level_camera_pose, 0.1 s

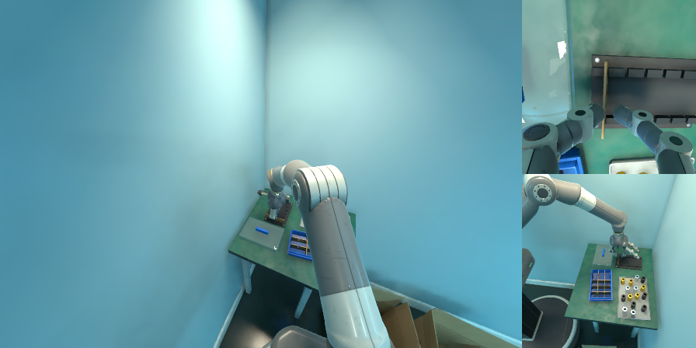R 85 768 630, 3 100 7, 40 -8 91, 10, tips 0 -17 175, 30 125 157, 0 15 178, -30 124 157. Base. Camera 1637, 0 62 79, 100 0 0
R521692407503600507540492591010t500500500i500500500m500500500r500500500 B500500500

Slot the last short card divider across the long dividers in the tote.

R521696407503600507540492591009
